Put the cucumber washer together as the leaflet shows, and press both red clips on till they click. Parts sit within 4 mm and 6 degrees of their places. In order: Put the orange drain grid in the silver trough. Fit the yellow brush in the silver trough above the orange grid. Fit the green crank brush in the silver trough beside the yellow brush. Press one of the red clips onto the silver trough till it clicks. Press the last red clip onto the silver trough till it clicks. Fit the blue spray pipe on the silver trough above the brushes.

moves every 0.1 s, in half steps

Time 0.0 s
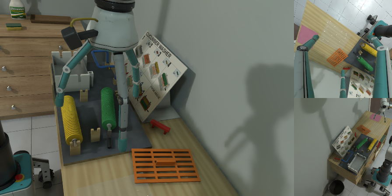C534 R492574337499600501458499591175t500404700i583548700m417548700e417522289

R497496501
hold
R503500504501500498500
R510504507500500496500
R522508510502500492500
R533512514502498487500
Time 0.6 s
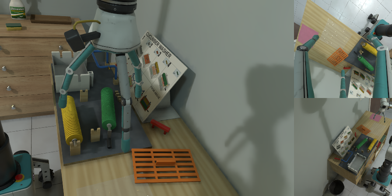C534 R494575338501600501458499591175t500404700i583548700m417548700e418522289

R543516516503498484500
R554522521504496482500
R563526526504496478500
R575528529504494473500
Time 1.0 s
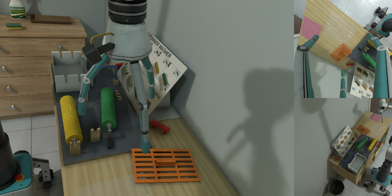C534 R504579341511599503456502590175t500404700i583548700m417548700e420523290

R584530533506492469500
R588530538506490465500
R593532542507488463500
R597532548506484461500
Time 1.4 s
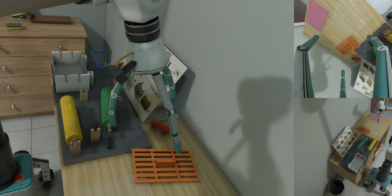C534 R521584348528596508452507588175t500404700i583548700m417548700e424525291

R598534556506478459500
R595532565506474454500
R588532575507470452500
R578532586508464451500
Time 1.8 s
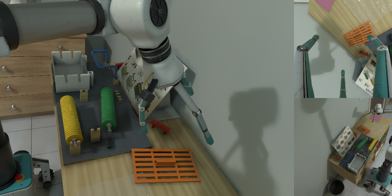C534 R539590359549586516443517581175t500404700i583548700m417548700e428528294

R565532595508458451500
R550532599505452452500
R533528593502446450500
R516522578495440446500
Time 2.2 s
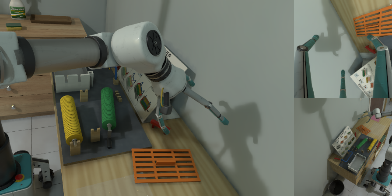C534 R551594376563569534430532564175t500404700i583548700m417548700e431532296

R502510552486434440500
R494492522476430435500
R486472502467428431500
R479448499461426428500
